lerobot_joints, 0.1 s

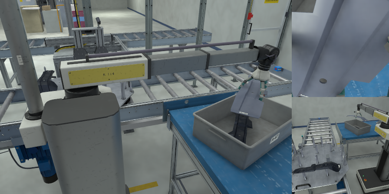R joints 89 273 273 2 -94 53, 80 -969 316, 3 7 -100, -79 -61 -7, 142, tips 0 -85 144, 68 40 147, -74 44 142. Torso joints 960. Camera -822 -36 890, 85 -24 -47, -28 -96 0
{"j1.pos": 88.8, "j2.pos": 272.8, "j3.pos": 272.8, "j4.pos": 2.1, "j5.pos": -94.0, "j6.pos": 53.4, "grip.pos": 100, "thumb_x.pos": 0.0, "thumb_y.pos": -85.5, "thumb_z.pos": 143.9, "index_x.pos": 68.3, "index_y.pos": 39.7, "index_z.pos": 146.7, "middle_x.pos": -74.5, "middle_y.pos": 43.5, "middle_z.pos": 142.4, "t1.pos": 959.7}

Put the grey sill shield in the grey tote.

{"j1.pos": 88.7, "j2.pos": 272.2, "j3.pos": 272.2, "j4.pos": 2.1, "j5.pos": -93.9, "j6.pos": 53.4, "grip.pos": 96, "thumb_x.pos": 0.0, "thumb_y.pos": -71.4, "thumb_z.pos": 148.8, "index_x.pos": 66.5, "index_y.pos": 30.8, "index_z.pos": 148.6, "middle_x.pos": -72.8, "middle_y.pos": 35.1, "middle_z.pos": 144.4, "t1.pos": 933.0}
